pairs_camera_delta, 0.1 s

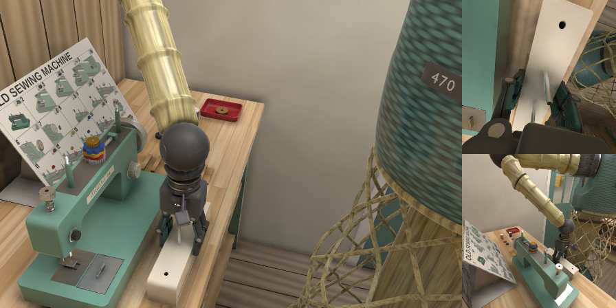R -101 176 846, -9 81 57, 97 20 -13, 58. Base. Camera 694, 9 -81 -58

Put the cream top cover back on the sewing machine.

position x=+0 y=-4 z=-2 rotation rx=+0.0 ry=-0.1 rz=+0.0 grip=-10 | base forward=+0 left=+0 turn_left=+0.0
